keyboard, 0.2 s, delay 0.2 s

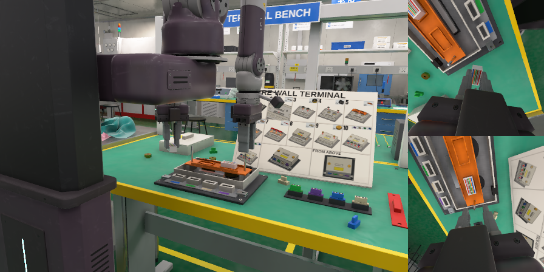R 124 195 785, 1 100 1, 51 -1 86, 32. L -97 209 860, -1 100 0, -94 0 -34, 21. Base. Camera 308, 0 21 98, 100 -2 0

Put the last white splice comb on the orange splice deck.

R> d48 f8 s24 e9 L> d36 f9 s6 q15 x21
